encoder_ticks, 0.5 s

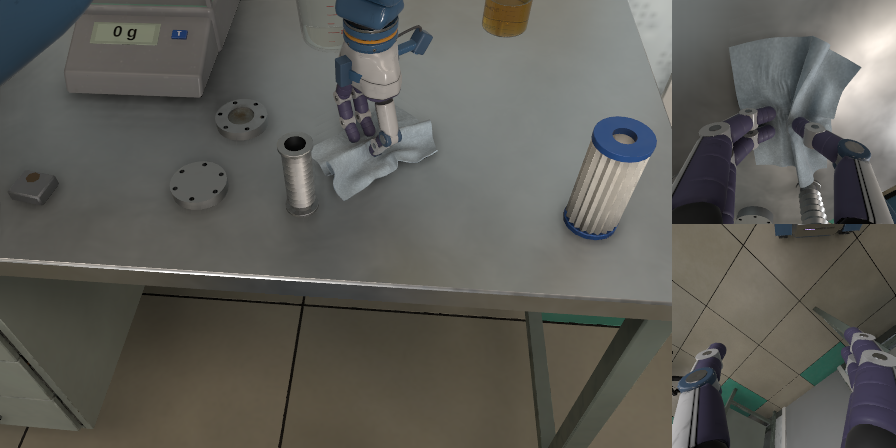R joints 117 0 66 0 -50 -90, 659 -225 92, 0 0 -100, 0 100 0, 126, tips 0 -75 146, 12 74 147, -12 74 147. L joints 103 21 51 -6 -51 64, 646 421 16, 0 1 -100, -17 -99 -1, 18, tips 0 18 144, 12 -17 145, -12 -17 145. Torso joints 783. Camera 252 -32 565, 38 52 -77, 78 -63 -4
3379,2048,2798,2048,1476,1024,126,0,-75,146,12,74,147,-12,74,147,3225,2285,2629,1975,1472,2775,18,0,18,144,12,-17,145,-12,-17,145,783

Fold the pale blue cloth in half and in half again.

3377,2047,2793,2048,1474,1025,126,0,-75,146,12,74,147,-12,74,147,3220,2285,2623,1978,1469,2773,71,0,47,145,12,-46,146,-12,-46,146,783
